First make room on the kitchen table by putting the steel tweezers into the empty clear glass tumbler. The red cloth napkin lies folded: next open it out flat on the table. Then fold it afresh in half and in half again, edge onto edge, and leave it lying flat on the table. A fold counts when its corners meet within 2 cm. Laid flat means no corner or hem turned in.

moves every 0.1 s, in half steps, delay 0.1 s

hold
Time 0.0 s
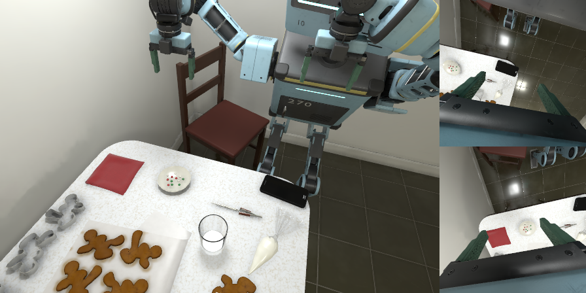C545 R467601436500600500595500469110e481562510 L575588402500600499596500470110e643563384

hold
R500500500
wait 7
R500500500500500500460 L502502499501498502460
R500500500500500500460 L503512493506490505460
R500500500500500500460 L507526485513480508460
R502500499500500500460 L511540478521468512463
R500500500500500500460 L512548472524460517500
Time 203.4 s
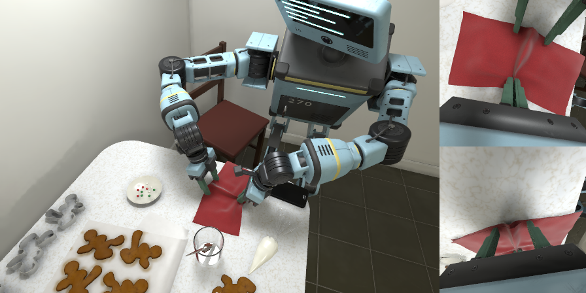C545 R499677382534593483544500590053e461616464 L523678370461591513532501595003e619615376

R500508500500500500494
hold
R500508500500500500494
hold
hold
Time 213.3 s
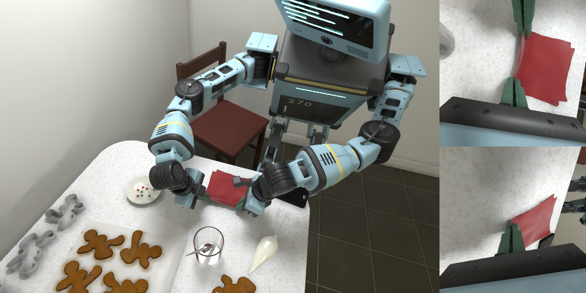C545 R495675369547585525528459587003e479619431 L521676361460590516529496596003e615617379

hold
hold
hold
R500500500500500500519 L500500500500500500519
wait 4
R498498496 L498500496494500500500
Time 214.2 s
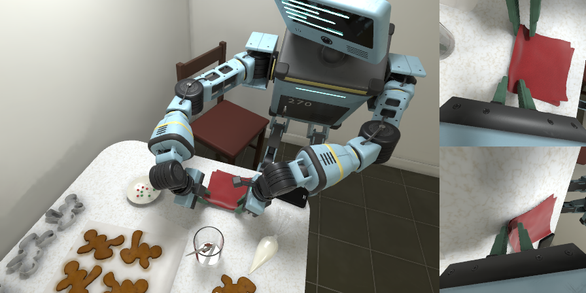C545 R495675369547584525528459587022e479619431 L521676361460590516529496596022e615617379

R496490489 L499498492487500502500
R492476488 L502484491487500502500
R487460491 L507464495
R484458494 L507458498
R487466497 L507464498
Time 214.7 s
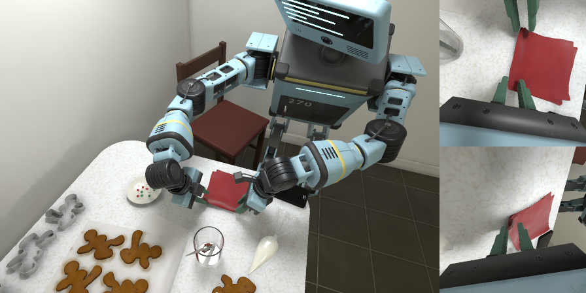C545 R493669367547584525528459587022e481616428 L522671359459591509529504596022e618612377

R494478498 L504478498
hold
hold
hold
hold
R504500501489502506540 L511492502500500500538
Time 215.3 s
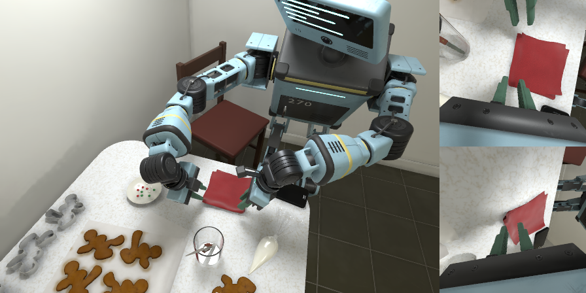C545 R492665366547584525528459587022e481615428 L523667359459591509529503596022e619611377

R510500503478502510540 L523484504
R515496507468502512540e446482572 L534478503
R519494506461504514540 L539476504
R523492507456504517527 L544472504
R525492508452504519500 L549468505
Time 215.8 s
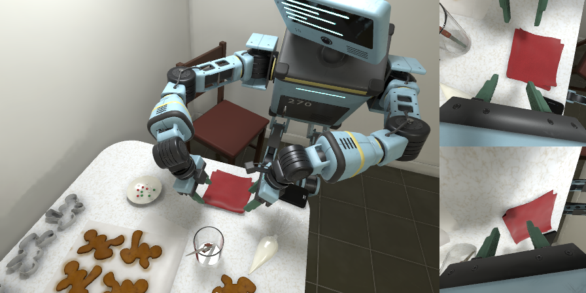C545 R495665367537593501534486593072e468612446 L530663360459591509529504596060e630605372

R533492510455504519500 L560460510502502504500
R543496511462506520500 L572454514501504508500
R553500509476506516500 L581450517501508514500
R557508510495506509500e505492488 L582450521500510518500e615480483
R559514508509508505500e513488466 L583450524502512523500
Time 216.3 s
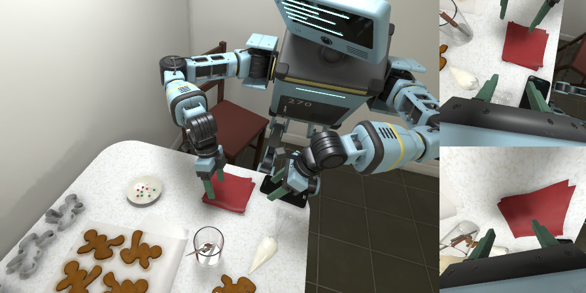C545 R506664370520593468538523590077e463611456 L549651364452587511532506594060e655599366

R560516507516510506500 L584450525503514524500
R562518508520510504500 L586450526502514525500
R562516508520510504500 L583450526502514525500
R557516510519508503500 L580452527500514524500
R554516507519508503500 L578454525502512523500
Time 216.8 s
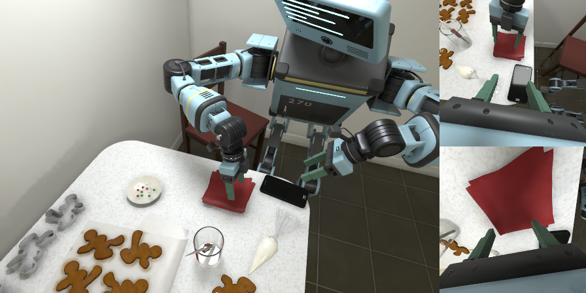C545 R522668372513597481545511589077e470609443 L571637371435574518541514590060e687602369

R546514505516508503500 L565460522501510520500
R536508504511506502500e523492467 L548470515503508515500
R520506504 L528484508501506508500
R507502501502500501500 L510494503
hold
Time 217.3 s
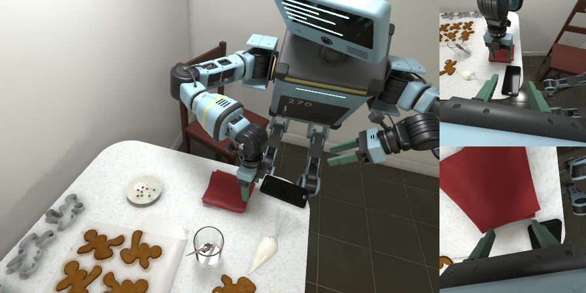C545 R532671373511599491549503587077e475608435 L585629376427564522545520587060e700606375

R498498499500500500500
R500500500
R500510500
R500522500
R501528498501500498500
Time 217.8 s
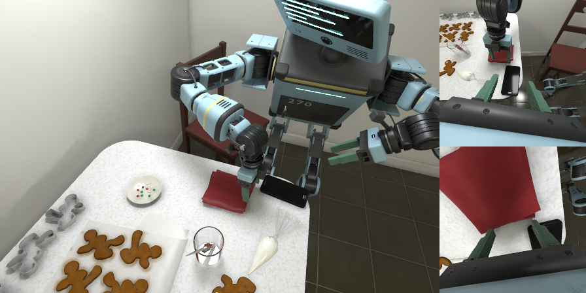C545 R532673373510599491549503587077e475610435 L584629376427564523545520587060e700606374

R501528498
R500520500
R500508500498500499500
hold
hold
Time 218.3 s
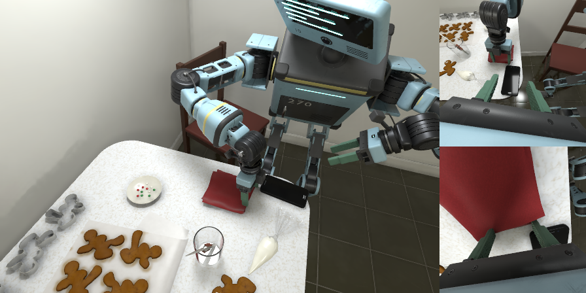C545 R532677373512599491549502587077e475612435 L584629376427564523545520587060e700606374

hold
R500502500
R500504500
R500506500
R500508500
hold
hold
R500506500
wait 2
R498506496500496500515
R499506492500494500500
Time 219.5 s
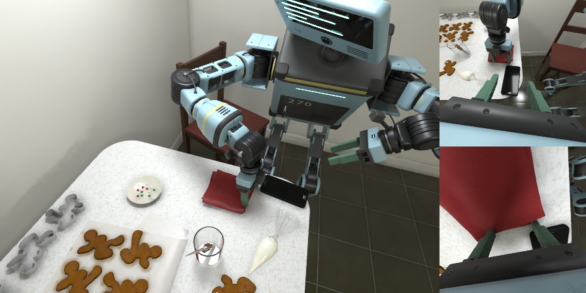C545 R532677373512599492549501587078e475612435 L585629376427564523545520587060e700606374

R499506492500494500500
R498506493499494502500
hold
hold
hold
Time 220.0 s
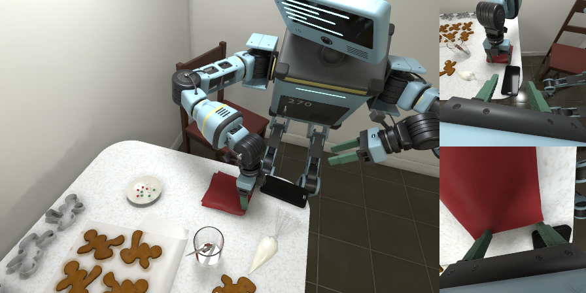C545 R532677371512599493545501589092e476613434 L585629376427564523545520587060e700606374

R498490499
R494472500498500499500
R475462508497498492500
R453466518493496486500
R437474525492494482500e455498574
R432482526491492477500
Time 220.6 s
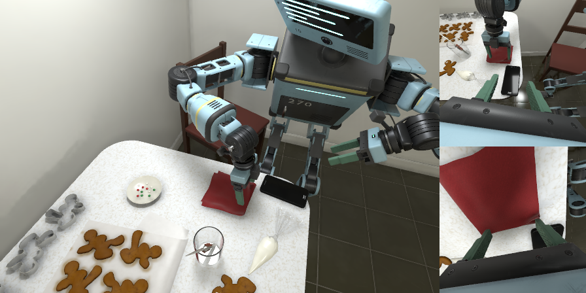C545 R524670374519598490543501590092e469611445 L585629376427564523545520587060e700606374

R430494527491492474500
R427510527489492472500
R428516525487492473500 L500500500
R432518524488492474500
R446516520493494478500
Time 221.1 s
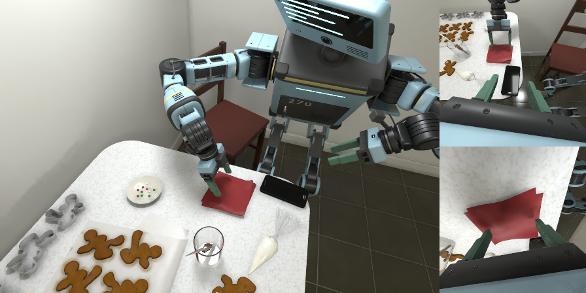C545 R505671381543588483536500593092e460618466 L585629376427564523545520587060e700606374

R461514514493496484500
R481508507
R492502503
hold
hold
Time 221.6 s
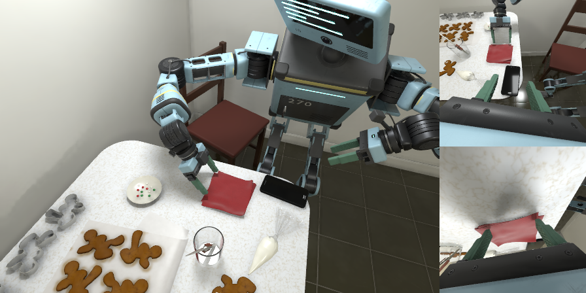C545 R498673384552583481534501594092e460619470 L585629376427564523545520587060e700606374

R500508494501498498500
R499514489
R499516486500498500500e503498484
R499512489500498500500
R500506494500498500500
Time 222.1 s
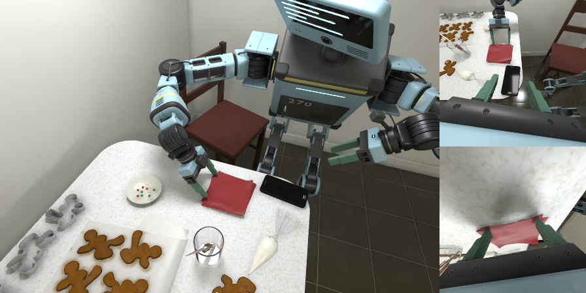C545 R497676381553583482532500595092e460620467 L585629376427565523545520587060e700606374

hold
hold
hold
R500502500
R500504500
hold
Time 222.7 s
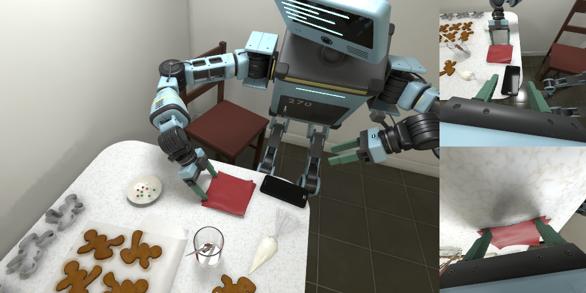C545 R498677381553583482532500595092e460620466 L585629376427564523545520587060e700606374

R500504500
hold
R500506500
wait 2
R502506501502504501509
R505506504502508501500
R506506505500508500500
R506506502500508500500
hold
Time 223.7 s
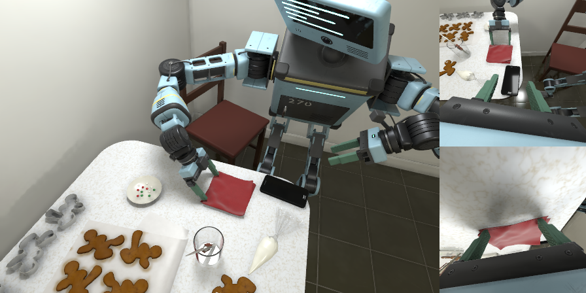C545 R498677382552583479536500593101e460620468 L585629376427564523545520587060e700606374

hold
R502506501
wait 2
R502496501
R499488502
R494476500
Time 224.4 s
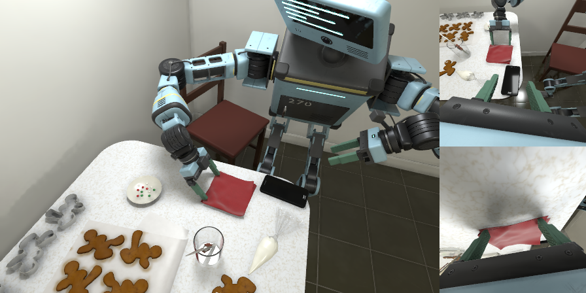C545 R499676382552583479538500593101e460620469 L585629376427564523545520587060e700606374

R492470503
R493480502
R497492500
hold
hold
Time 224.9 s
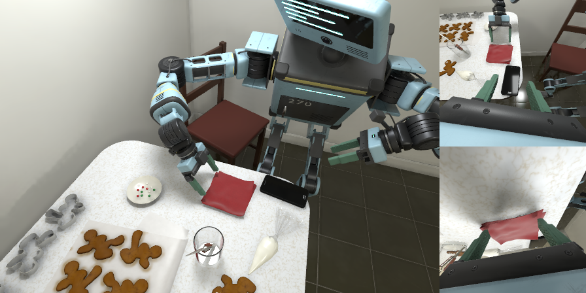C545 R497671382552583479538500593101e460618470 L585629376427564523545520587060e700606374

R516492503503500508460
R534484503507500516460
R551480502509500523460
R561484502512500529460e511470454
R568490501514500530460
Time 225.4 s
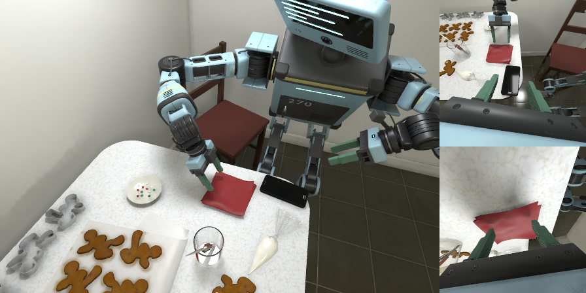C545 R505668383540590483538500593063e461614463 L585629376427565523545520587060e700606374

R572496499514500533466
R574502497514498533500
R572502496514498530500
R565506495512498526500
R554510496509498523500e546480428
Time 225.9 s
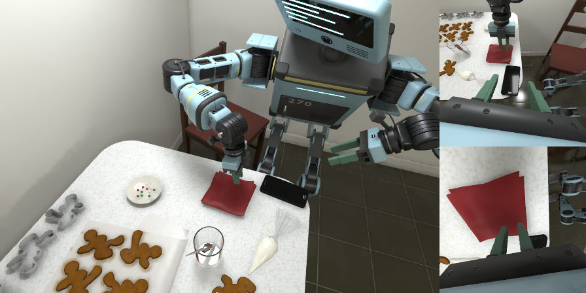C545 R525668382512599495537500593022e471609442 L585629376427565523545520587060e700606374

R538520496
R522528495502500504500
R513530498
R510526498
R510522498
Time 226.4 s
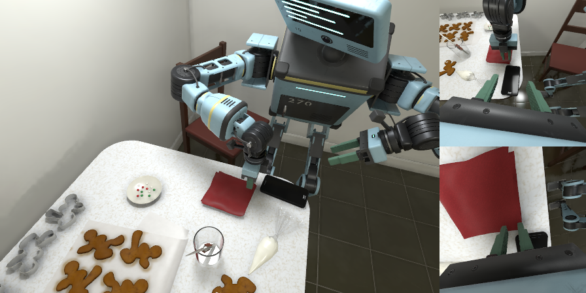C545 R533674381503600499537500593022e476610434 L585629376427565523545520587060e700606375

R508518497
R505512497
hold
hold
hold
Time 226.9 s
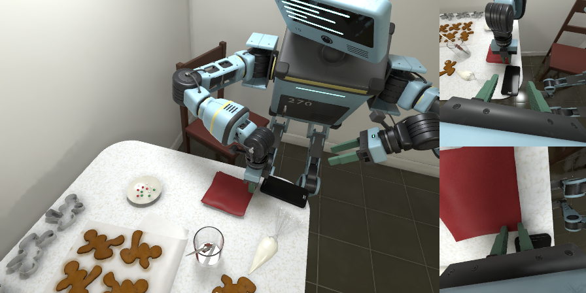C545 R534677381503600499537500593022e477611433 L585629376427564523545520587060e700606375

R500500500
R500504500
R500506500
R500506500
R500508500
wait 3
R497486500
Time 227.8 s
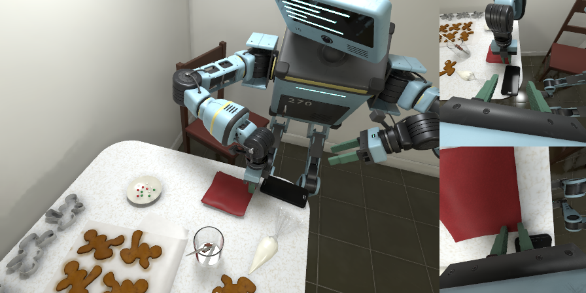C545 R534678380503600499537500593022e477611433 L585629376427564523545520587060e700606375

R492470501500498500500
R470460501500494500500
R445460500500488500500
R419458496500480500500
R402458495500476503500e470478550
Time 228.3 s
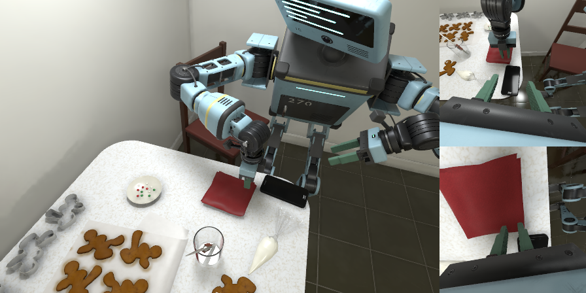C545 R526669380504600499530500595022e472608440 L585629376427564523545520587060e700606375

R392460494499474504500
R387468493498472506500
R383482492497472510500
R380488489494470513500
R380494489494470513500
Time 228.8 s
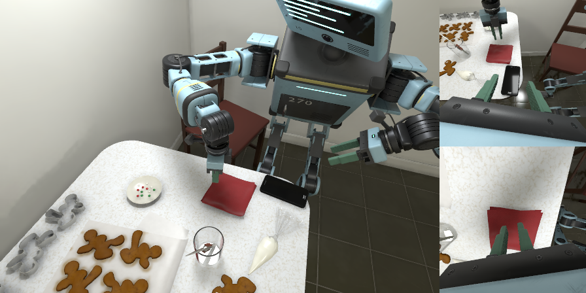C545 R495661378498600497505503600022e466606452 L585629376427564523545520587060e700605375

R380496486493470515500e488494529
R381498485494470516500
R380496486494470516500
R381496485493468515500
R380498486493468515500
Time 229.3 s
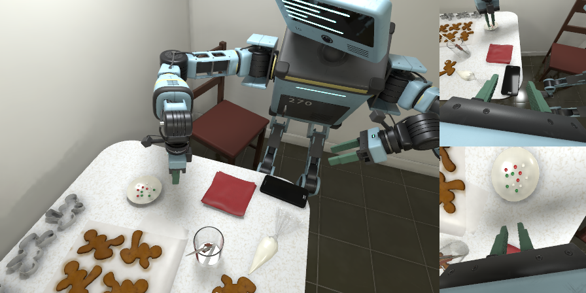C545 R462660375488599489476507597022e463606458 L585629376427564523545520587060e700606375

R382502483493472515500
R385508480494476513500e503502490
R395522475495482509500
R410534473498490506500
R434536475
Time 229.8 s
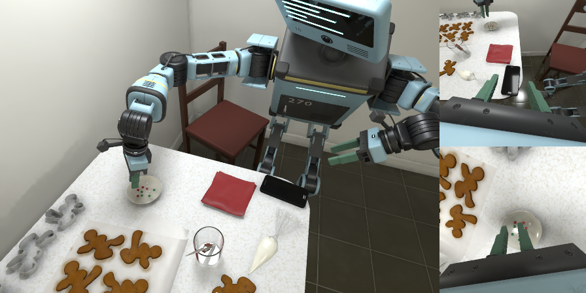C545 R432663370482596481455509589022e465609452 L585629376427565523545520587060e700606375

R456526481
R479514487
R495506496
hold
hold
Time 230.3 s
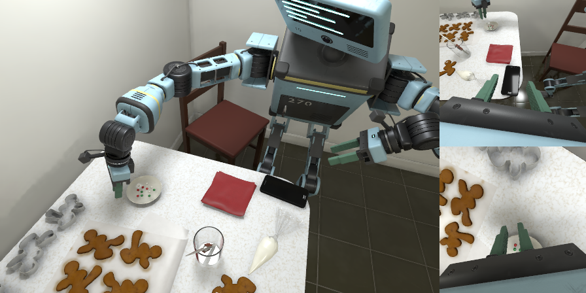C545 R424668367481596481454508588022e468612447 L585629376427565523545520587060e700606375

R500522497497500500534
R500544497
R506544502503500497500
R516526506505500494500
R525512511507500492500
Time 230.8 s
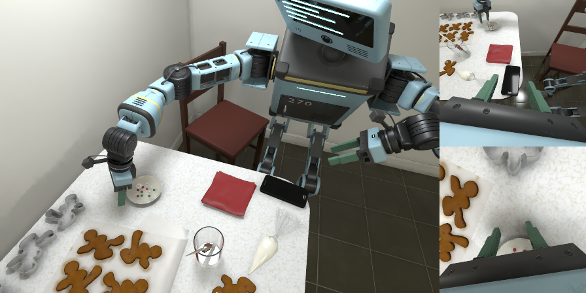C545 R425675367482597481454508588056e468615446 L584629376427565523545520587060e700606375

R529506515509500489500
R531502516512500489500
R535502517511500491500
R541502522511500491500
R549502526509500489500e489492522
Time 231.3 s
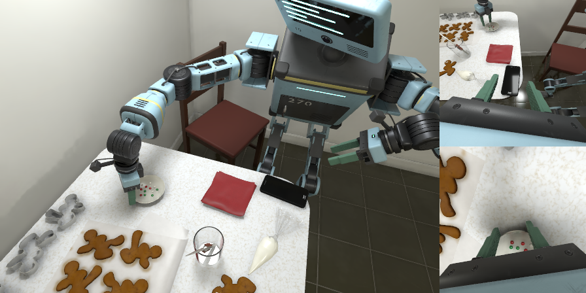C545 R433676371490599490455505589056e467615448 L585629376427564523545520587060e700606375

R553500527508500491500e488486526
R555500529509500492500e489492525
R552500526508500491500
R546502524508500491500 L500502500
R536502520
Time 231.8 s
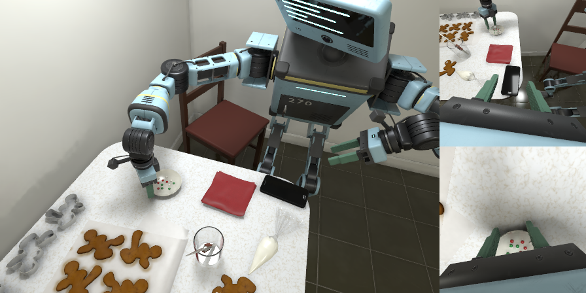C545 R447676379498600498455501589056e464613455 L585629376427564523545520587060e700606375

R526500512
R513500506
hold
hold
R487490494501500498500
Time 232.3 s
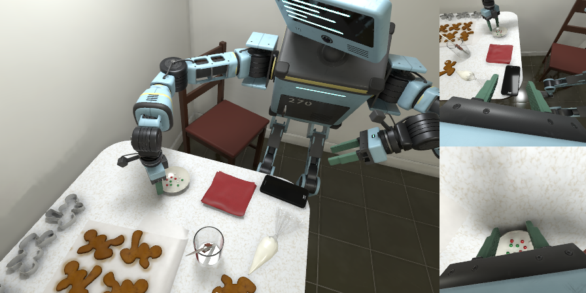C545 R452677381499600499455501589056e463613457 L585629376427564523545520587060e700606375

R474474491
R475446492503500500500
R481422497
R484402510e501458508
R482394527499500502500
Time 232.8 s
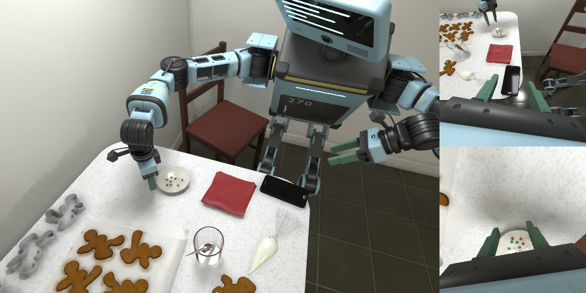C545 R447663380500600500455500589056e464607455 L585629376427564523545520587060e700605375

R480394536
R483400535
R485418527500500500500
R490442521
R494470513
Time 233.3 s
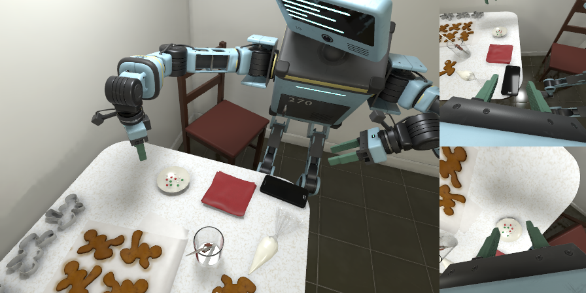C545 R442637388500600499455501589056e463599460 L585629376427564523545520587060e700605375

R496490505
hold
hold
hold
hold
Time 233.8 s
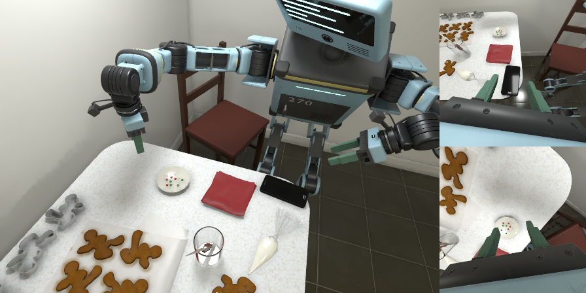C545 R442635389500600500455500589056e463599460 L585629376427564523545520587060e700605375

hold
hold
hold
hold
hold
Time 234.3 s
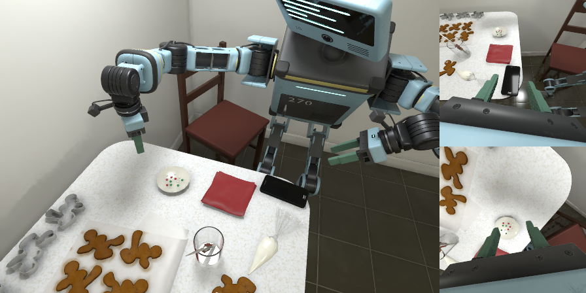C545 R442635389500600500455500589056e463599460 L585629376427564523545520587060e700605375

hold
hold
hold
hold
hold
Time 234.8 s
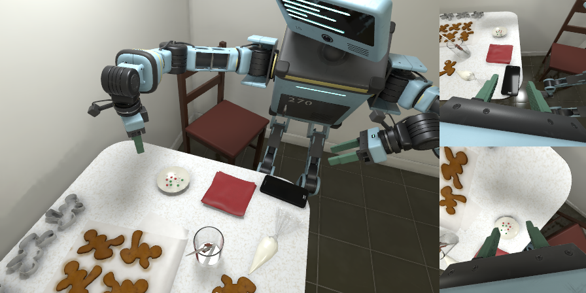C545 R442635389500600500455500589056e463599460 L585629376427564523545520587060e700605375

done
